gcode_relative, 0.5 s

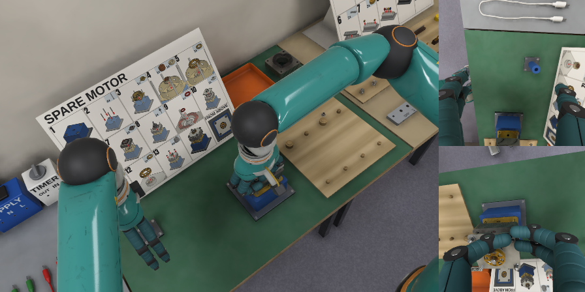R 495 -7 126, 6 -9 -99, 31 95 -7, 0, tips 0 -9 129, 12 6 129, -12 10 131. L 596 225 172, -1 0 -100, 97 -25 -1, 126, tips 0 76 146, 12 -74 147, -12 -74 147. Base. Camera 277 262 778, 44 -36 -82, -75 -65 -11

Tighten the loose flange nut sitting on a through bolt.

T1 G91 G1 X5.6 Y3.5 Z-0.9 A5.6 B-2.8 C-62.4 S0.0
T1 M100 (thumb) 0.0 0.9 0.1
T1 M100 (index) 0.0 -1.9 0.1
T1 M100 (middle) 0.0 -1.6 0.3
T2 G91 G1 X0.0 Y0.0 Z0.0 A0.0 B0.0 C0.0 S125.8
